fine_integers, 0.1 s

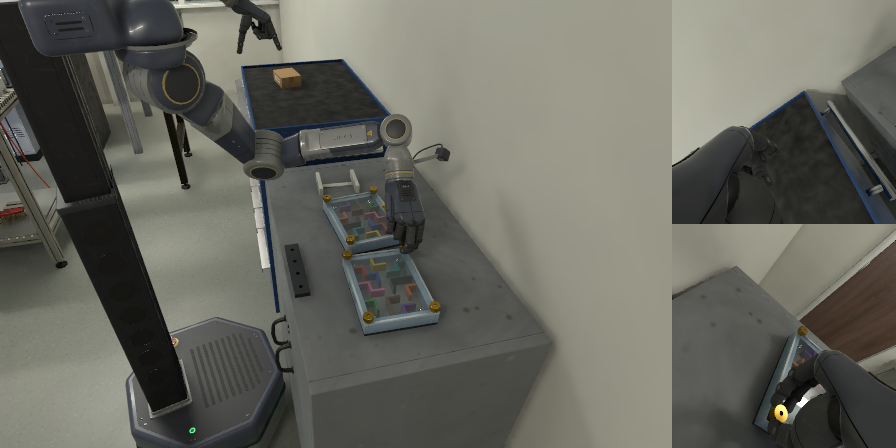R 470 -403 52, -8 -2 -100, -27 -96 4, 12, tips 15 32 124, 23 58 125, 6 59 125, -10 43 56, -22 42 51. L 402 293 302, 0 0 -100, -99 12 0, 71, tips 15 12 123, 15 -104 124, 6 -44 74, -10 -41 66, -21 -39 60. Base. Camera 17 -979 643, 36 72 -60, 90 -45 0
47035,-40321,5210,30811,-4247,-1205,1190,1467,3151,12420,2345,5756,12500,560,5926,12488,-1030,4302,5599,-2184,4183,5056,40201,29251,30199,20810,-23500,-15,7118,1505,1233,12283,1502,-10409,12423,617,-4359,7436,-951,-4072,6600,-2106,-3932,5975,0,0,0

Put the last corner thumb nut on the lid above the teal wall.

46872,-40408,4984,30428,-6745,-1322,0,1656,4534,12010,2203,5133,12235,630,5558,12352,-1068,4254,5562,-2142,4181,5049,40191,29218,30208,20816,-23506,-34,7110,1497,1252,12336,1497,-10575,12434,617,-4365,7472,-953,-4078,6599,-2133,-3931,5959,-19,7,0
